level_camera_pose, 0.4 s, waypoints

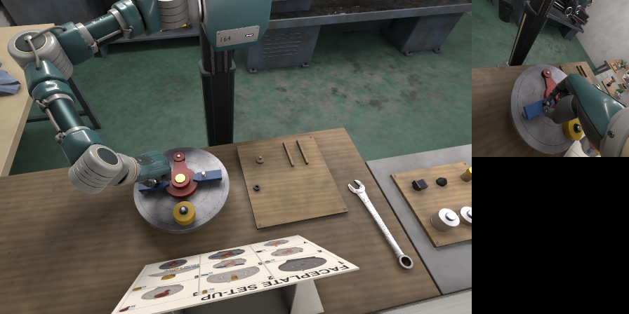R -200 625 366, 0 100 0, 62 0 78, 5, tips 15 32 124, 15 61 125, 6 44 70, -10 40 61, -21 40 55. Base. Camera 734, 2 82 58, 100 -2 0
R450656341500600500562500578005t500500500i500500500m500500500r500500500l500500500 B500500500

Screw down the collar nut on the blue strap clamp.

R450656341500600500600500499000t501509497i501489496m500500496r500500497l500500498
